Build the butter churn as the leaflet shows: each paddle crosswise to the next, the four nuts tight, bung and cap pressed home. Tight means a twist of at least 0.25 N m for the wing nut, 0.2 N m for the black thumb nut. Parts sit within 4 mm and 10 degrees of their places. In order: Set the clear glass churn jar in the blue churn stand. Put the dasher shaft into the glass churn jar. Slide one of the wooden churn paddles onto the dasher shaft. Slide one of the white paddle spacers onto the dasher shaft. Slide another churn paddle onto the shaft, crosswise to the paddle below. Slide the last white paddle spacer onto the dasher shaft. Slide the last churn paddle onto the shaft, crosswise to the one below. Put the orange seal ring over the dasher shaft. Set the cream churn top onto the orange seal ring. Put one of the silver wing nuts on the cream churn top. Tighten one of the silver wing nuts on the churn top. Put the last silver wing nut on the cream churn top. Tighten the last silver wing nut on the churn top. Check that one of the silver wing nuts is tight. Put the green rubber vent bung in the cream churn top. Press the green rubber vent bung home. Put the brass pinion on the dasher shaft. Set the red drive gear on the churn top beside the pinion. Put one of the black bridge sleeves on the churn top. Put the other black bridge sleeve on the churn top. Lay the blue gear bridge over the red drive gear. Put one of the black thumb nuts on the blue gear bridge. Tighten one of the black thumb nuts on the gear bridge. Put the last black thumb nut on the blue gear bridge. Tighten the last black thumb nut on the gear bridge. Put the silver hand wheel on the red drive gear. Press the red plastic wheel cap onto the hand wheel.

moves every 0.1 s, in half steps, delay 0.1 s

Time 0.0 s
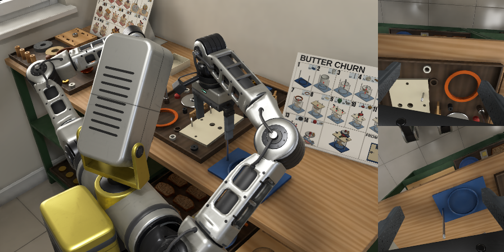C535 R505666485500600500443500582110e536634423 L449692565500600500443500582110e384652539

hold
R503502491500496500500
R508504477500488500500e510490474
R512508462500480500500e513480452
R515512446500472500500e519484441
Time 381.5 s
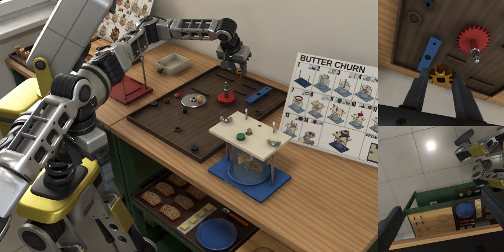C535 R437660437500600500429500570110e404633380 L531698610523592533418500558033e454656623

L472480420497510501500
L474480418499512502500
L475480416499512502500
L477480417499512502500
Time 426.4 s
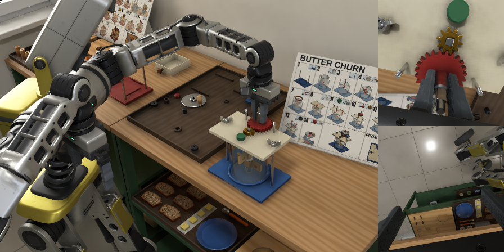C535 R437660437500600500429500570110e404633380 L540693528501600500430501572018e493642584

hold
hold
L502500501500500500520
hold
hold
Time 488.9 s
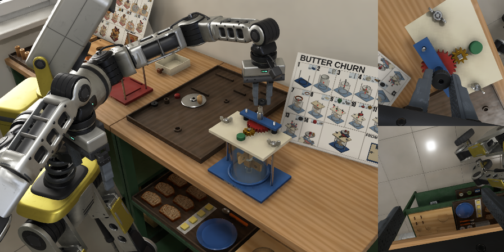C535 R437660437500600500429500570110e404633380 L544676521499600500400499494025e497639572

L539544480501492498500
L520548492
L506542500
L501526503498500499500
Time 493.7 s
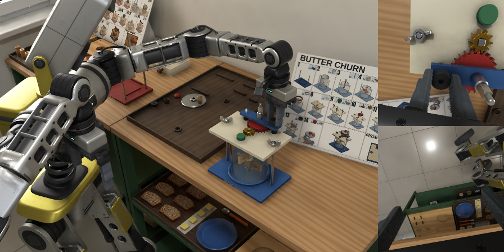C535 R437660437500600500429500570110e404633380 L549689519500600500455500589025e499646569

L502502501500594500500
L502504501500596500500
L502504501500596500500
L502504501500594500500
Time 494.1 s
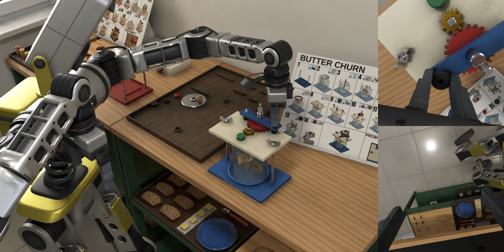C535 R437660437500600500429500570110e404633380 L549689519500600500525500597025e499647569

L502502501499594502500
L502502501499596502500
L503504499500596500500
L503504499500594500500
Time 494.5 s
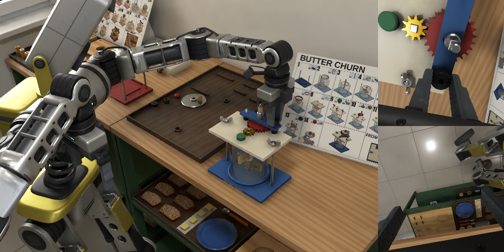C535 R437660437500600500429500570110e404633380 L549689519500600500583500556025e499648569

L502504501500594500500
L502502501500596500500
L502502501500596500500
L502504501500594500500
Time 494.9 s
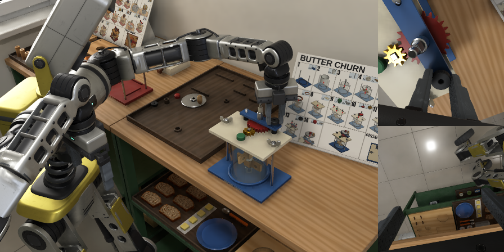C535 R437660437500600500429500570110e404633380 L549689519500600501599500487025e499649569

L502504501500594500500
L502502501499594502500
L502504501499594502500
L502504501500594500500
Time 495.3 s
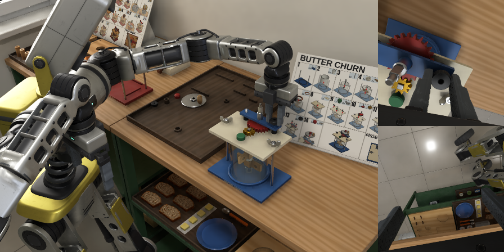C535 R437660437500600500429500570110e404633380 L550690519500600500566500425025e499650568

L502504501500594500500
L502502501500594500500
L502502501500594500500
L502504501500572500500
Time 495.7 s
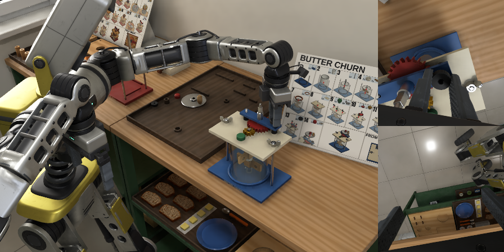C535 R437660437500600500429500570110e404633380 L550690519500600500500500400025e500650568

L502502501500534500500
hold
hold
L502502501500498500515
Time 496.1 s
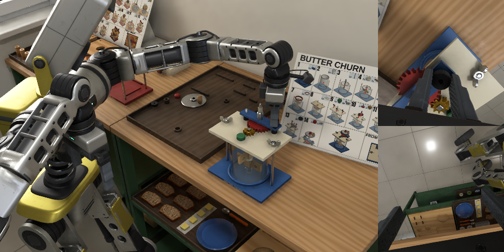C535 R437660437500600500429500570110e404633380 L550690519500600500476500403025e500651568

L502502501500498500509
L500502500
hold
L500500500500498500500
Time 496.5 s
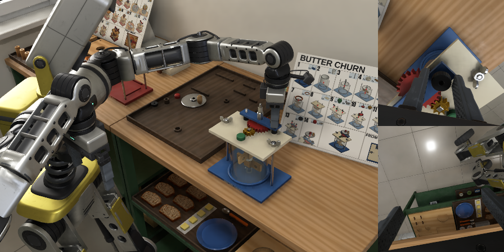C535 R437660437500600500429500570110e404633380 L550690519500600500476500403034e500651568

L500500500500488500500
L500500500500474500500
L500500500500444500500
L500500500500416500500e500496500
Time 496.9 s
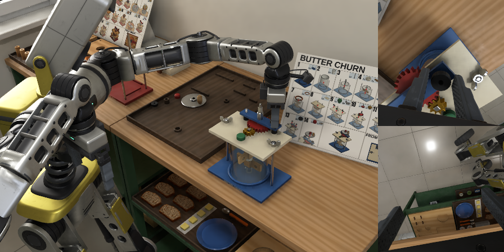C535 R437660437500600500429500570110e404633380 L550690519500600500492500400034e500651568

L500502500500404500500
L500500500500402500500
L500500500500402500500
L500500500500400500500e499498502
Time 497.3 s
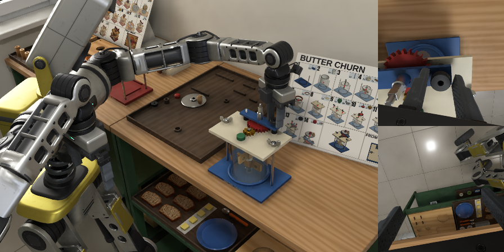C535 R437660437500600500429500570110e404633380 L550690519500600500561500420034e500651568

L500500500502400501500
L500500500502402501500
L499500497500402500500
L498500499501400498500
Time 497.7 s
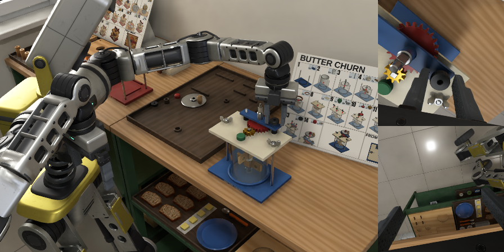C535 R437660437500600500429500570110e404633380 L550690519499600500599501484034e500651568

L499500502500400500500e499498504
L500500500500402500500
L500500500500402500500
L499500502500402500500
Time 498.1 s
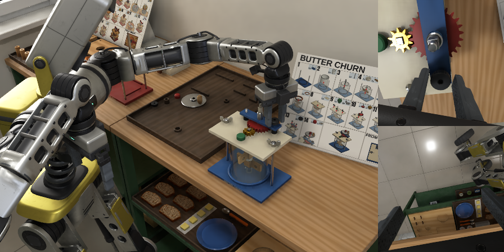C535 R437660437500600500429500570110e404633380 L550690519500600500582500557034e500652568

L499500502500402500500
L500500500500400500500e500496500
L500500500500400500500
L500498500500402500500
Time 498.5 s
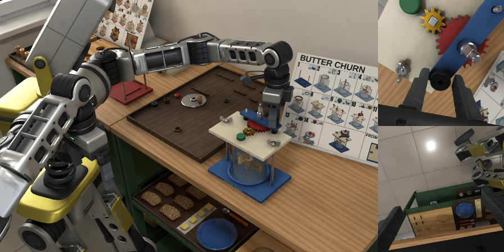C535 R437660437500600500429500570110e404633380 L550690519500600500520500598034e500652568

L500500500500402500500
L500502500500402500500
L500500500500402500500e499498502
L501498498500400500500
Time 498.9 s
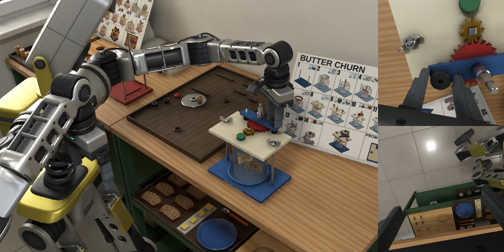C535 R437660437500600500429500570110e404633380 L549690519500600500448500585034e500652568

L500500500500400500500
L500502500500402500500
L500500500500402500500
L500500500500408500500e500496500
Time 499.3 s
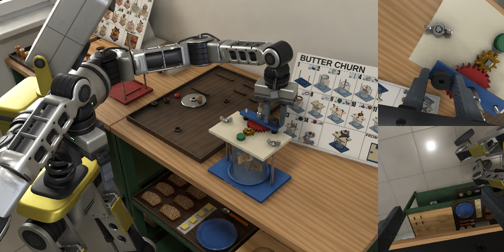C535 R437660437500600500429500570110e404633379 L550690519500600500403500526034e500653568

L500500500502444501500
L500498500500480500500
hold
hold
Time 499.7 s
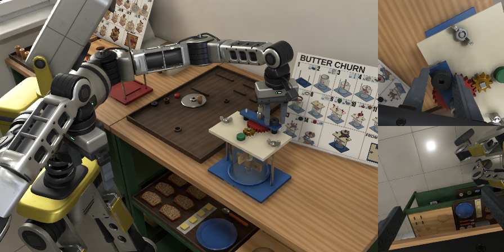C535 R437660437500600500429500570110e404633380 L550690519500600500400500490034e500653568

L500500500500502500495
hold
L500500500500500500495
L500500500500500500495
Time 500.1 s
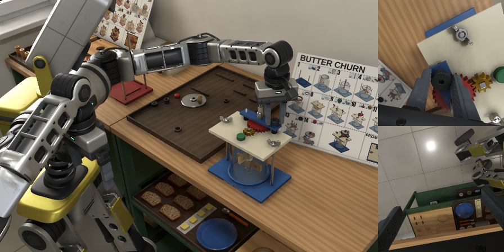C535 R437660437500600500429500570110e404633380 L550690519500600500400500491027e500653568

L500500500500500500495
hold
L500500500500500500495
hold
L500500500500500500504
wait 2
L500502500500522500500
L500502500500560500500
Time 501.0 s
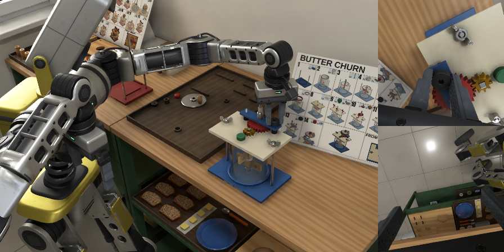C535 R437660437500600500429500570110e404633380 L549690519500600500400500498025e500653568

L500502500500584500500
L500504500500592500500
L500502500500594500500
L500502500500594500500
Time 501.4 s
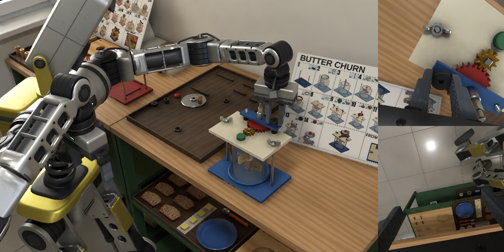C535 R437660437500600500429500570110e404633380 L549690519500600500421500561025e500653568

L500502500500594500500
L500502500500594500500
L500502500500594500500
L500502500500594500500
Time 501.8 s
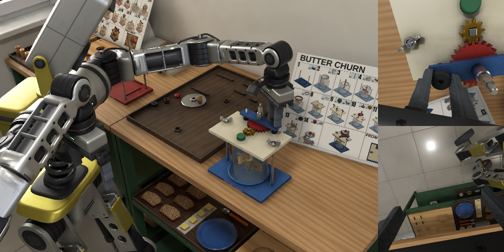C535 R437660437500600500429500570110e404633380 L549690519500600500481500598025e500653568

L500502500500594500500
L500502500499594502500
L500500500500592500500
L500500500500592500500
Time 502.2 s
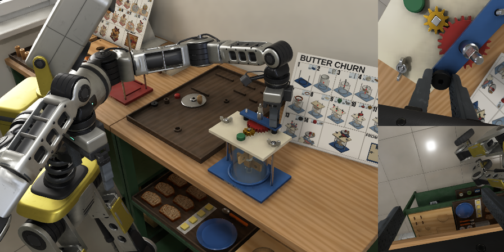C535 R437660437500600500429500570110e404633380 L549690519500600500550500586025e500653568

L500502500500594500500
L500502500500594500500
L500500500499594502500
L500500500500594500500
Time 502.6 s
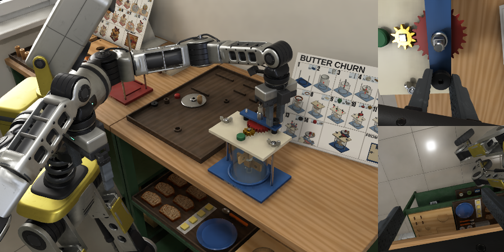C535 R437660437500600500429500570110e404633380 L549690519500600500595500532025e500653568

L500502500500594500500
L500502500500594500500
L500502500500594500500
L500502500500594500500
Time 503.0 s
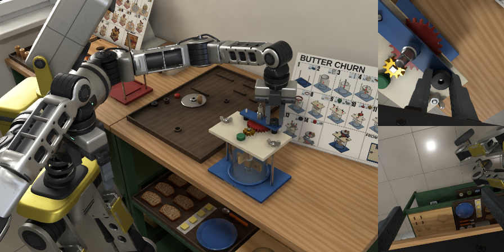C535 R437660437500600500429500570110e404633380 L549690519500600500592500461025e500654568

L500502500500594500500
L500502500500594500500
L500500500500592500500
L500502500500592500500
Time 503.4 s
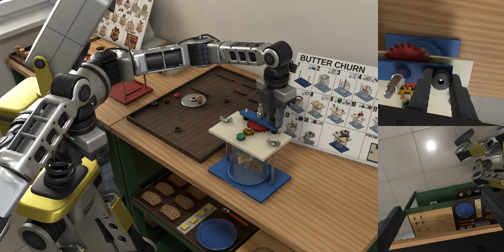C535 R437660437500600500429500570110e404633380 L550690519500600500544500410025e500654568

L500502500500594500500
L500500500500594500500
L500500500500572500500
L500500500500534500500
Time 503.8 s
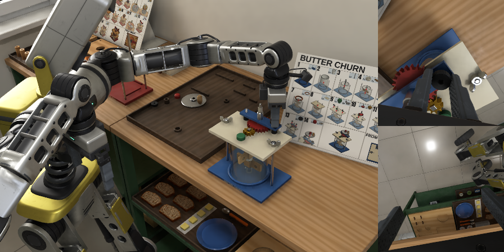C535 R437660437500600500429500570110e404633380 L550690519500600500480500402025e500654568

hold
hold
L500500500500500500514
L500500500500500500508
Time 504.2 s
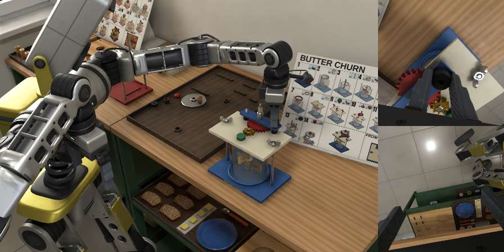C535 R437660437500600500429500570110e404633380 L550690519500600500476500403027e500654568

hold
hold
L500500500500498500500
L500500500500490500500
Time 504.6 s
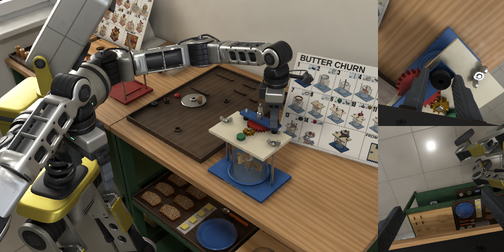C535 R437660437500600500429500570110e404633380 L550690519500600500477500403033e500654568

L500500500500474500500
L500500500500444500500
L502500501500416500500
L502500501500404500500
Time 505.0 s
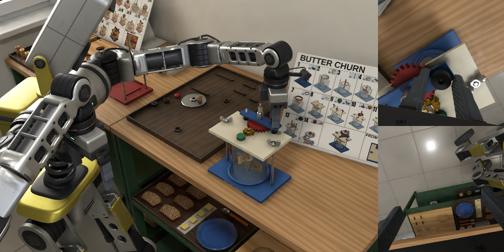C535 R437660437500600500429500570110e404633380 L550690519500600500518500402033e500654568

L500500500500400500500
L500502500500400500500e500500500
L500500500500402500500
L498500499500402500500
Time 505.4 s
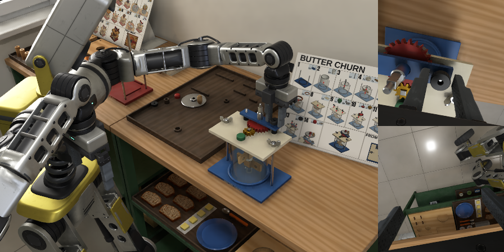C535 R437660437500600500429500570110e404633379 L550690519500600500581500441033e500655567

L498500499500402500500
L500500500500402500500
Re499500502 L500500500500400500500e501498498
L500500500500400500500e501486504
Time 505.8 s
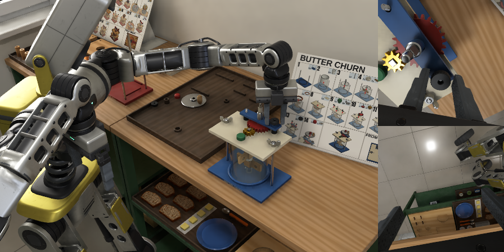C535 R437660437500600500429500570110e404633379 L550690519500600500599500513033e500656567

L500498500500402500500
L500498500500402500500
L500502500500402500500e500502500
L500502500500402500500
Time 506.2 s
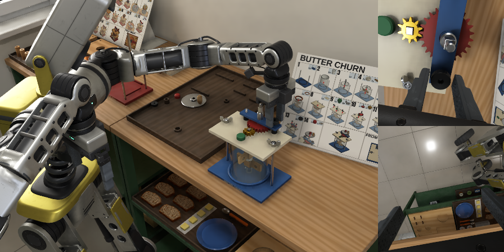C535 R437660437500600500429500570110e404633379 L550690519500600500563500577033e500655567

L500500500500400500500
L500500500500400500500
L500500500500402500500e503498499
L501500498500402500500
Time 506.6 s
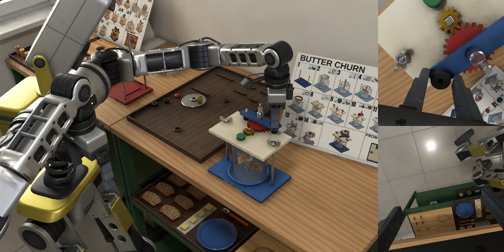C535 R437660437500600500429500570110e404633380 L549690519500600501493499600033e500656567

L500498500500400500500
L498500499500402500500e500492506
L500502500500402500500
L499500502500400500500
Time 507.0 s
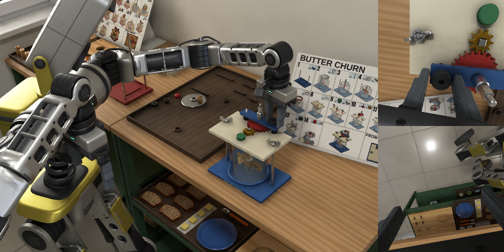C535 R437660437500600500429500570110e404633380 L550690519500600500426500567033e500655567

L499500502500400500500e499502504
L500498500501402498500
L498500499501410498500
L498502499500444500500
